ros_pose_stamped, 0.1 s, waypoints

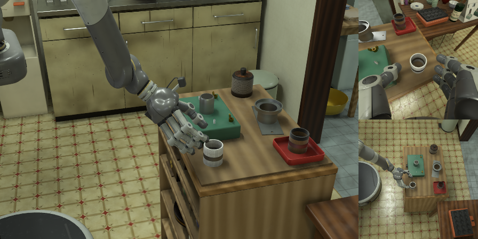R 573 -372 105, 62 -46 -63, -59 -81 0, 85, tips 0 -55 176, 30 53 178, 0 53 179, -30 53 178. Camera 64 -1343 803, 36 78 -51, 91 -42 0
pose: {position: {x: 0.5731, y: -0.3718, z: 0.1048}, orientation: {x: 0.860, y: -0.280, z: 0.406, w: 0.134}}
gripper: {position: 0.0845}
thumb: {thumb_x: 0.0000, thumb_y: -0.0549, thumb_z: 0.1759}
index: {index_x: 0.0303, index_y: 0.0527, index_z: 0.1784}
middle: {middle_x: 0.0000, middle_y: 0.0530, middle_z: 0.1787}
ring: {ring_x: -0.0303, ring_y: 0.0527, ring_z: 0.1781}

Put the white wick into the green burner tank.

pose: {position: {x: 0.5813, y: -0.3780, z: 0.0934}, orientation: {x: 0.859, y: -0.281, z: 0.408, w: 0.131}}
gripper: {position: 0.0852}
thumb: {thumb_x: 0.0000, thumb_y: -0.0553, thumb_z: 0.1759}
index: {index_x: 0.0303, index_y: 0.0531, index_z: 0.1784}
middle: {middle_x: 0.0000, middle_y: 0.0533, middle_z: 0.1787}
ring: {ring_x: -0.0303, ring_y: 0.0530, ring_z: 0.1781}
